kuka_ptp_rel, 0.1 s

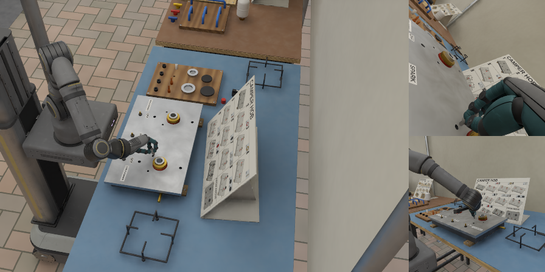R joints 40 8 -9 121 69 74 -131, 404 -123 76, 35 25 -90, 63 65 42, 0, tips 14 36 102, 19 40 103, 5 52 107. Torso joints 461. Base. Camera 713 -1008 1229, -9 65 -76, 98 17 3

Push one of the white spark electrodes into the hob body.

PTP_REL {A1 0.18, A2 0.32, A3 -0.08, A4 0.05, A5 0.39, A6 0.44, A7 -0.51}
